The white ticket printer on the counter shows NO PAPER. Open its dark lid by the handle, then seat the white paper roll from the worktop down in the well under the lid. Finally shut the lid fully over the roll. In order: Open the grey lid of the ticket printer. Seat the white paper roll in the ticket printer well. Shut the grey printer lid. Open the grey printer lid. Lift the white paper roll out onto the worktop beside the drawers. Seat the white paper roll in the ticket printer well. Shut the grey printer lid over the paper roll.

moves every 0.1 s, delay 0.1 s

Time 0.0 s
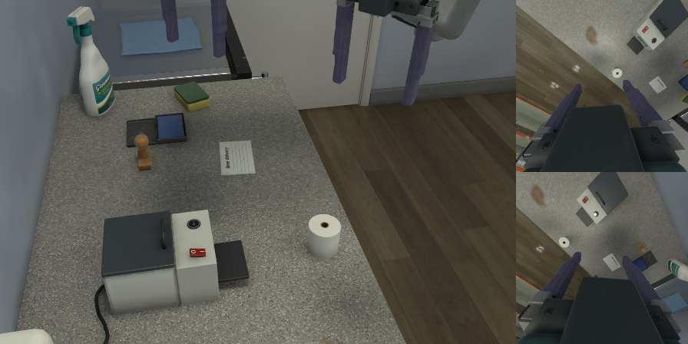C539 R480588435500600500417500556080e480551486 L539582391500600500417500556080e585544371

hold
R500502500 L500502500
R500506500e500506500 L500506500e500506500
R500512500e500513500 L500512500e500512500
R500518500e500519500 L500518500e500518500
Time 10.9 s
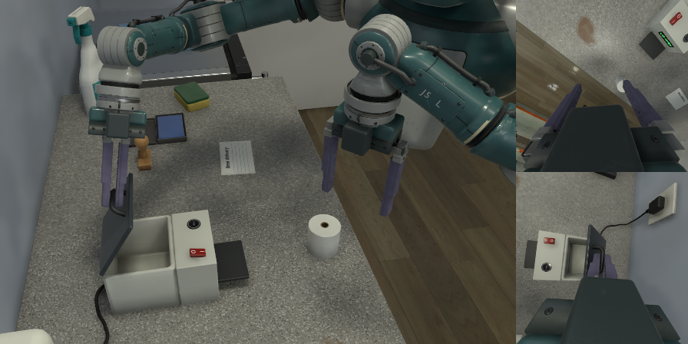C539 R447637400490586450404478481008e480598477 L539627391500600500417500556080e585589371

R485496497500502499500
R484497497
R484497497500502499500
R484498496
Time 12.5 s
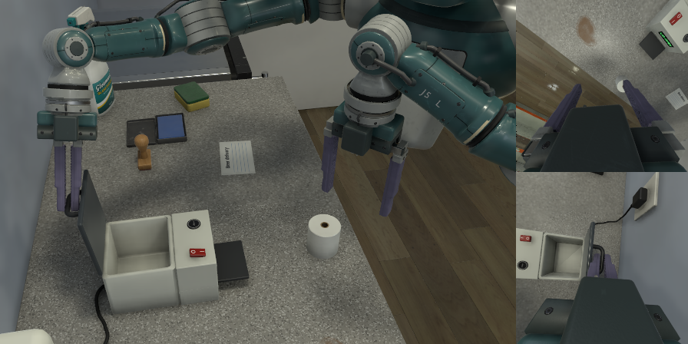C539 R432637397495587451403484481008e480590458 L539627391500600500417500556080e585589371

hold
hold
hold
hold
hold
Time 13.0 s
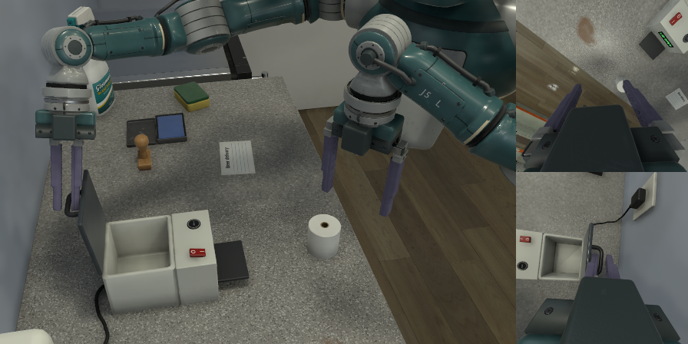C539 R431636397494587451403483482014e480589457 L539627391500600500417500556080e585589371

R500497503
R500492505
R501487507
R501484508
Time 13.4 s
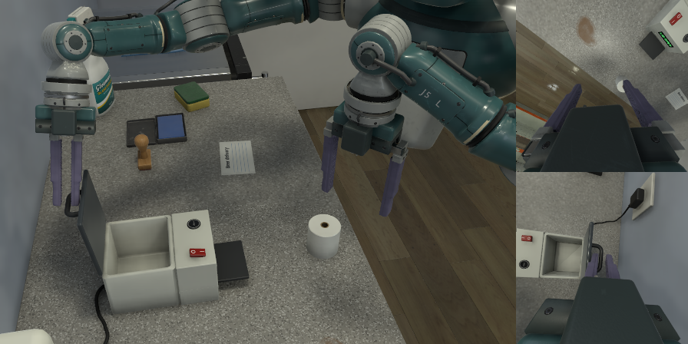C539 R431634398494587451403483482014e480589459 L539627391500600500417500556080e585589371

R501481510
R502479512500500499503
R509485514501499498500
R520495515503497496512
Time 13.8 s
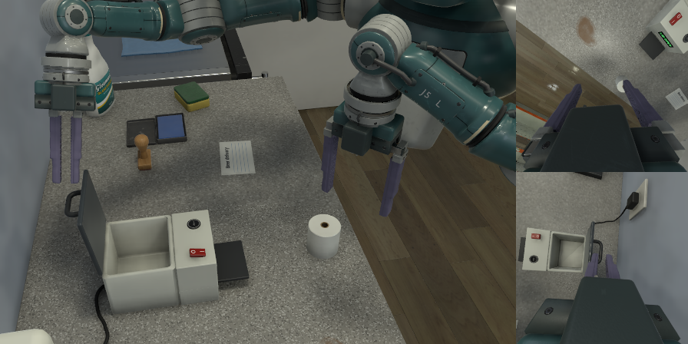C539 R432626402494587451403484482014e479588463 L539627391500600500417500556080e585589370

R534502515506494492500
R543504515507492489517
R545506514507492490500
R544507514506492493508
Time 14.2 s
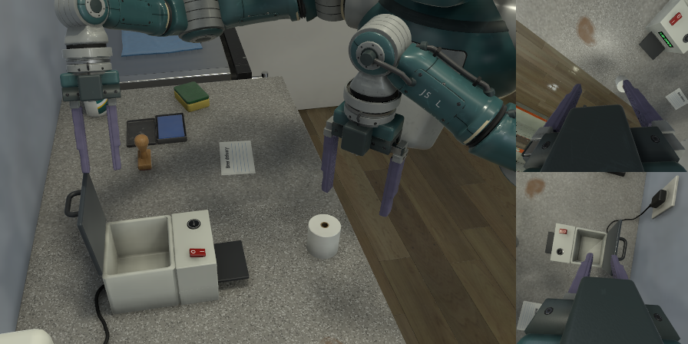C539 R446626409508591458404496473034e478590470 L539627391500600500417500556080e585589371

R542509512505492496500e501505521
R540510511505492498508
R539512510504491500500
R539514509503490500508
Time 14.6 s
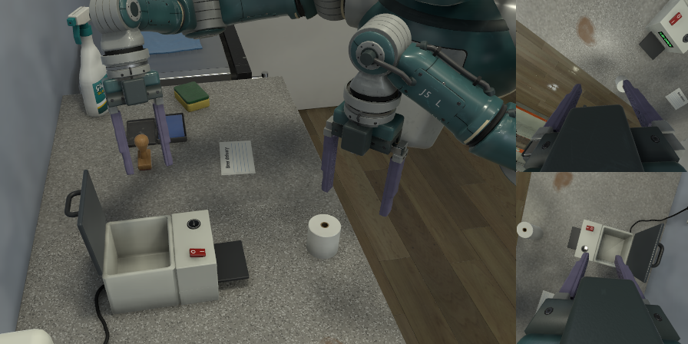C539 R463630413515593467407501463050e478593479 L539627391500600500417500556080e585589370

R540515508503489500500
R540516507503489501507
R539517506502489502500
R537517506502489502505
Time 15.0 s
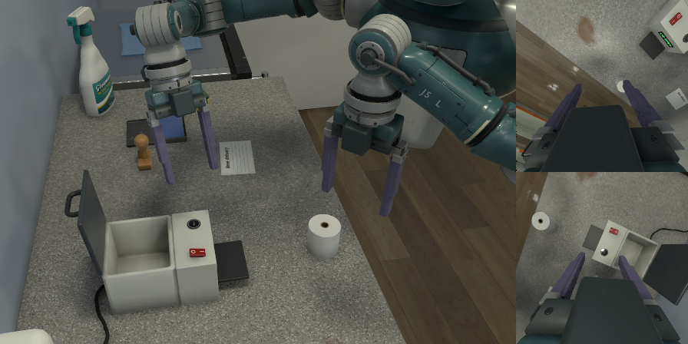C539 R479636417517595473414501449065e480595485 L539627391500600500417500556080e585589370

R537517506502489502500
R537517505503490502504
R538515505503490501500
R538514506502490501503
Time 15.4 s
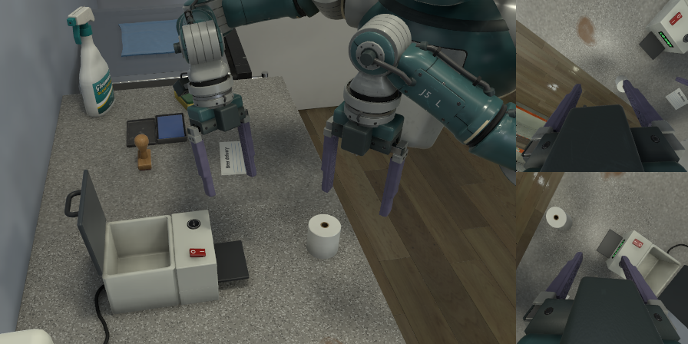C539 R495643419517596479422500437074e481597486 L539627391500600500417500556080e585589370

R539515507502490502500
R539516506502490502500
R538517505503491502500
R536517505503491502503
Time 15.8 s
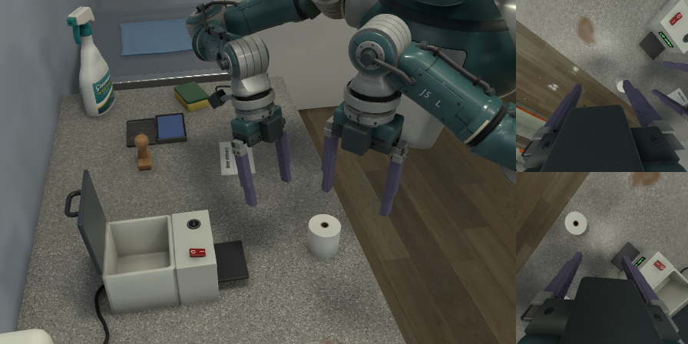C539 R511650422516597484432500427077e482603483 L539627391500600500417500556080e585589371

R534517504502492501500
R530517503501494501500
R525518503501495501500
R521517502501496501500
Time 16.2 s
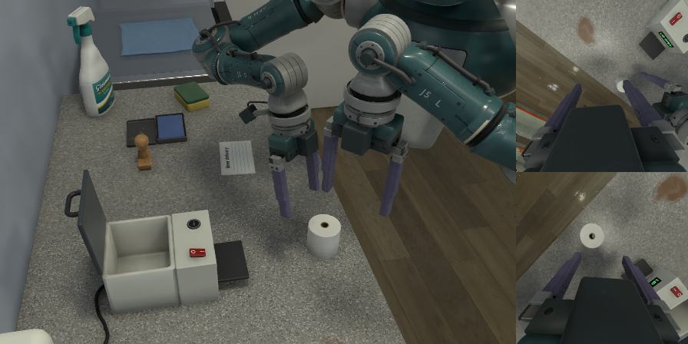C539 R524657423515598488440500420080e485610476 L539627391500600500417500556080e585589371

R516515501
R513513501501498501500
R511511501
R509509500
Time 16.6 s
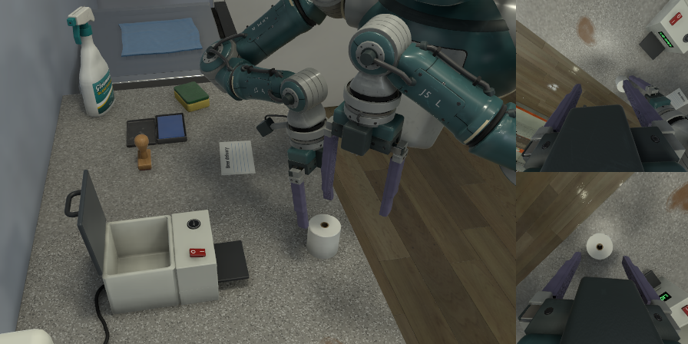C539 R531663424514599490443500418080e489616473 L539627391500600500417500556080e585589371

R505506500
R502502500
hold
hold
R500504499
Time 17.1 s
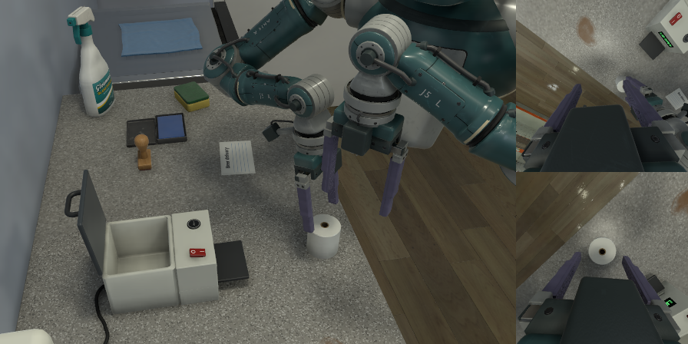C539 R533665424514599491443500418080e491618472 L539627391500600500417500556080e585589370

R501509499
R502513499
R502514499500499500497
R502516498
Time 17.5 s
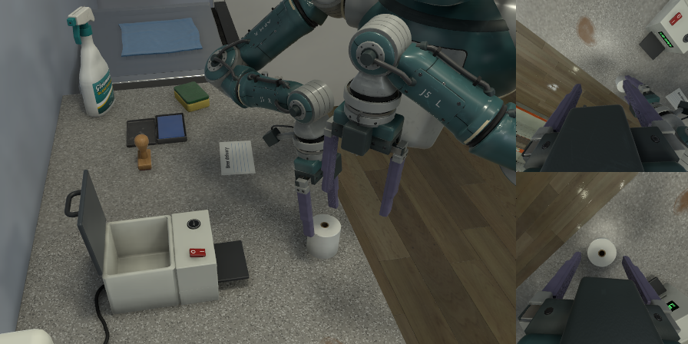C539 R533669424514599491443500418080e491619473 L539627391500600500417500556080e585589370

R503517498
R503516499499500500497
R502515499
R502513499
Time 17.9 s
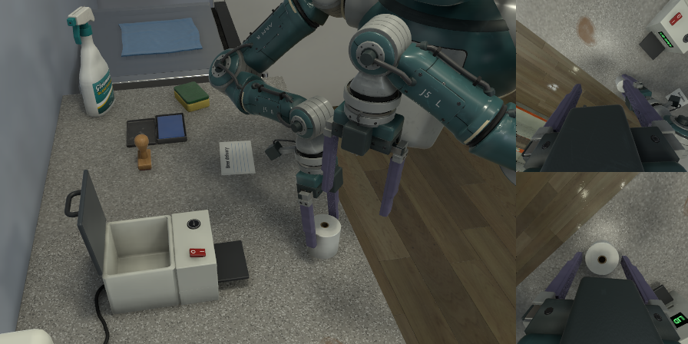C539 R534675423514599490444500417075e493621474 L539627391500600500417500556080e585589370

R502511499
R501506500
hold
R500500500
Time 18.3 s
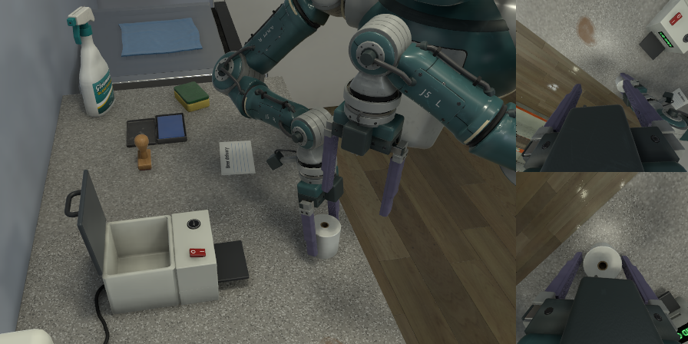C539 R535680423514598490444500417075e494622474 L539627391500600500417500556080e585589370

R500500500500500500494
hold
hold
R500500500500500500494
hold
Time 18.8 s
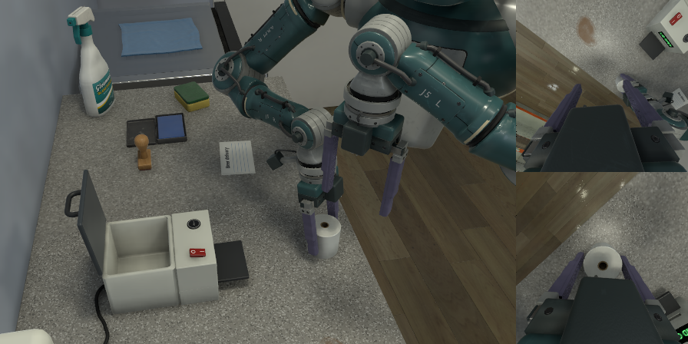C539 R535680423514598490444500417069e494622474 L539627391500600500417500556080e585589370

R500500500500500500494
hold
R500500500500500500494
hold
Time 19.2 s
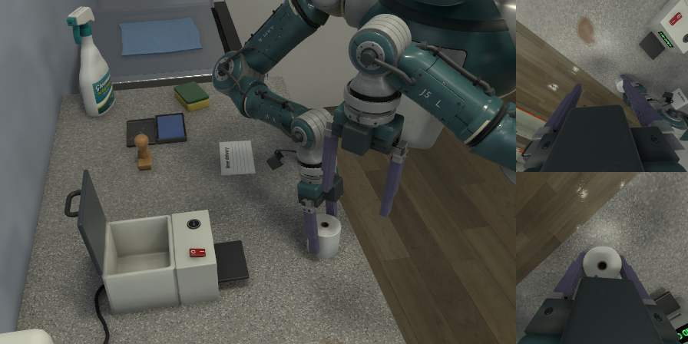C539 R535680423514598490444500417060e494622474 L539627391500600500417500556080e585589370

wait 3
R499496500
R499492500
R498488500
R497486500
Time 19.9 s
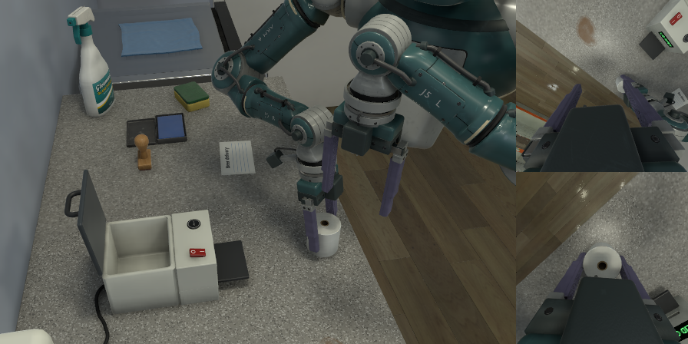C539 R535678423514598490444500417060e494622474 L539627391500600500417500556080e585589370

R496484500
R495484500500501500500
R492484500500504500500
R489483500501506500500
